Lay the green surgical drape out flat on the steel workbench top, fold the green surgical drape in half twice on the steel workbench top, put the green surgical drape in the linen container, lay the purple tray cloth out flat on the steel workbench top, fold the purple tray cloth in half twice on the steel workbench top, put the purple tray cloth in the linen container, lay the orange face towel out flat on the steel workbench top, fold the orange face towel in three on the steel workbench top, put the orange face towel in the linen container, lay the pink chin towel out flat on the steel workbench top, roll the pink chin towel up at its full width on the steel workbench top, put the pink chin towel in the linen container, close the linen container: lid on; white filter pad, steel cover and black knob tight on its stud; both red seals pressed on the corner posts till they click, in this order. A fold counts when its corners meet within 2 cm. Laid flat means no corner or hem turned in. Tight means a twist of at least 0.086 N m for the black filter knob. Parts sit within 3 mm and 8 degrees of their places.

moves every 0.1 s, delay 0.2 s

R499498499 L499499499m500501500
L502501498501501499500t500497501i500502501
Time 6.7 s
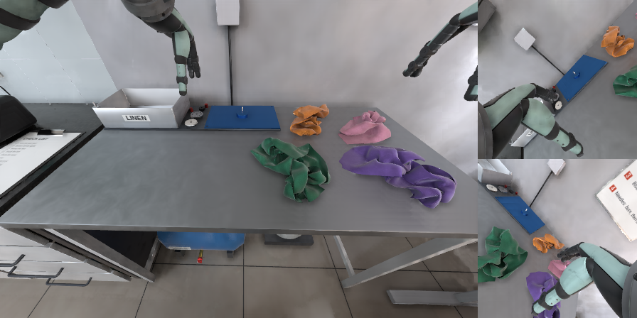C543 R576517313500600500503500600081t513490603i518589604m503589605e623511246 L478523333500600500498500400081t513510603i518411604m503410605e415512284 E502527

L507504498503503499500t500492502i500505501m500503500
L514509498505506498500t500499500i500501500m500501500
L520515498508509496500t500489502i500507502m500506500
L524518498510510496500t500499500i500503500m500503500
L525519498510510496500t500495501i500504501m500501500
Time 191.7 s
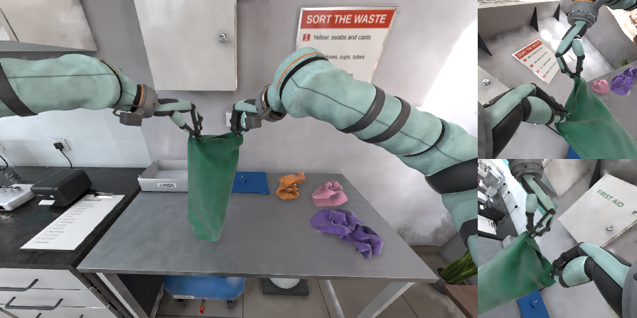C529 R503533346479592533450460577000t514540602i519548606m504542603e591532299 L474535346529592526433539437000t511464605i519458605m503453604e394508270 E502527

hold
hold
hold
hold
hold
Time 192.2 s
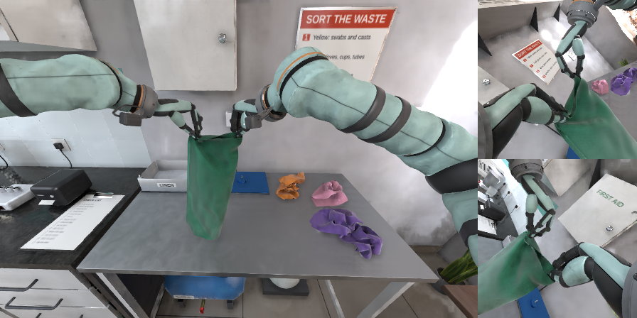C529 R503533346479592533450461577000t514541602i519548606m504541603e591532299 L474535346529592526433539437000t511464605i519458605m503453604e393508270 E502527

hold
hold
hold
hold
hold
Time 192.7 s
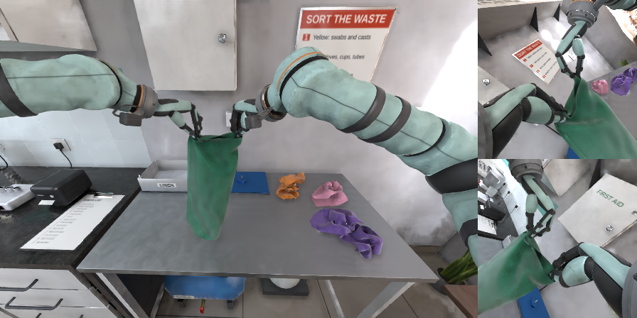C529 R503533346479592533450461577000t514541602i519548606m504541603e591532299 L474535346529592526433539437000t511464605i519458605m503453604e393508270 E502527

hold
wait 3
R502498500
R502497504 L500499503
R502497509 L501500509
R503497516 L502500516501500500500
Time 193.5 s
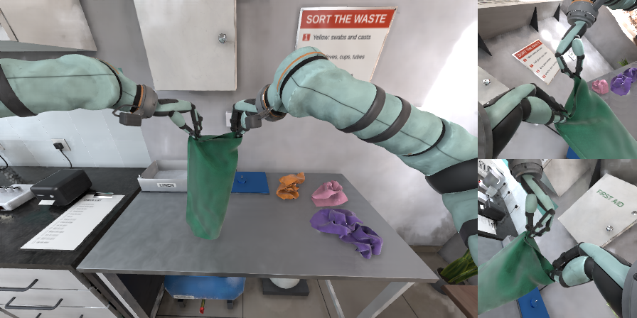C529 R503533347479592533450461577000t514541602i519548606m504541603e591532300 L474534347529592526433539437000t511464605i519458606m503453604e394508271 E502527

R504496522501500501500 L503499522
R504495524 L503499525501499500500
R504495525501501501500 L503499525501499500500e513502517
R503495524502501502500 L503498524e513503517
R503494523 L503498523502500500500e513506517
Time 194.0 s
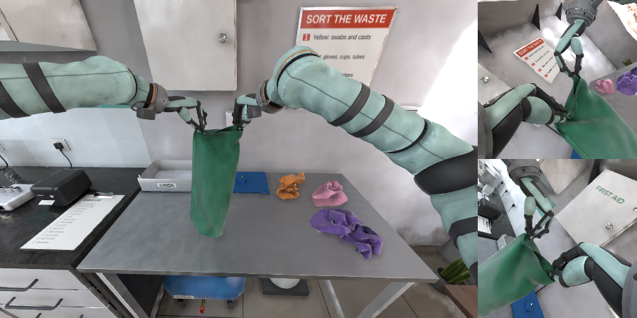C529 R504532359479592534451460577000t514541602i519548606m504541603e587534301 L475534359530592526433540437000t511464605i519458605m503453604e399510278 E502527

R503494524 L503499523502500499500
R504494524502500501500 L503498524
R503494524 L502498525501499500500
R503496523 L503499523501499500500
R503496518 L502499517
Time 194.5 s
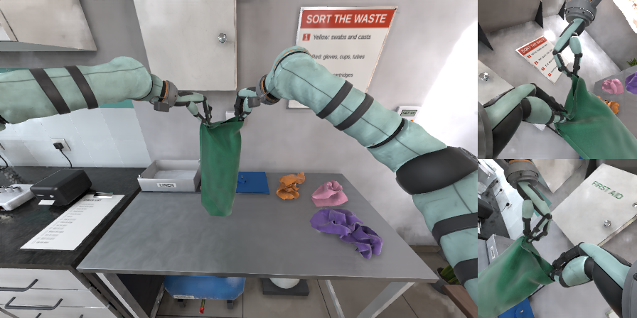C529 R505529372477591536451458576000t514541602i519548606m504541603e581535303 L477533373532591528434542438000t511464605i519458605m503453604e406514288 E502527

R503496511502500502500 L502499510
R502497504 L501499503
R502498500
R501498499500501500500 L500500498501500500500
L500500499
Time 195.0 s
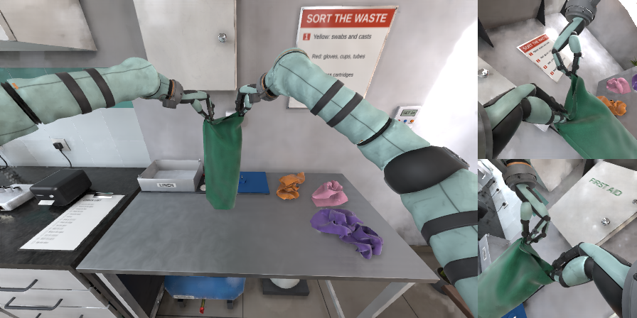C529 R505528378476590537451456575000t514541602i519548606m504541603e578535304 L478533378532590528434543438000t511464605i519458605m503453604e410516291 E502527

hold
hold
R502499499
hold
hold
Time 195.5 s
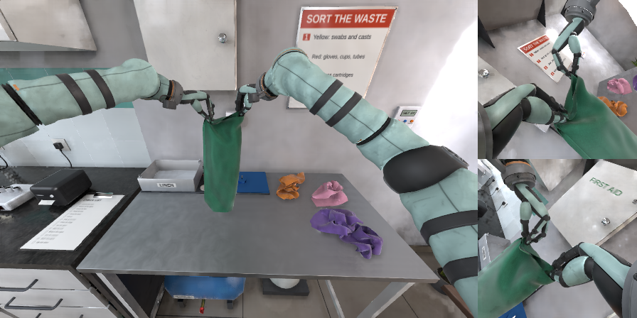C529 R505528378477590537451456576000t514541602i519548606m504541603e578535304 L478533378533590529434544439000t511464605i519458605m503453604e410517291 E502527

hold
hold
hold
hold
hold
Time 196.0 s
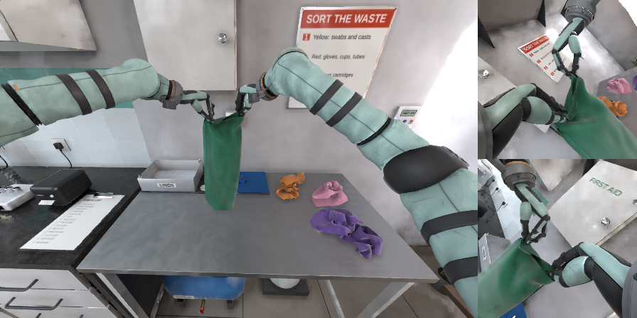C529 R505528378477590537451456576000t514541602i519548606m504541603e578535304 L478533378533590529434544439000t511464605i519458605m503453604e410516291 E502527

hold
hold
hold
hold
hold
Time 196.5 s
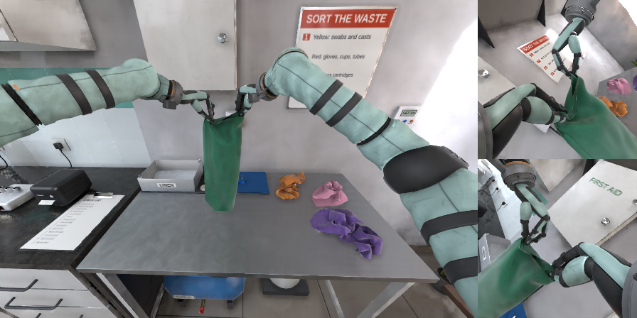C529 R505528378477590537451456576000t514541602i519548606m504541603e578535304 L478533378533590529434544439000t511464605i519458605m503453604e409516291 E502527

hold
hold
hold
hold
hold
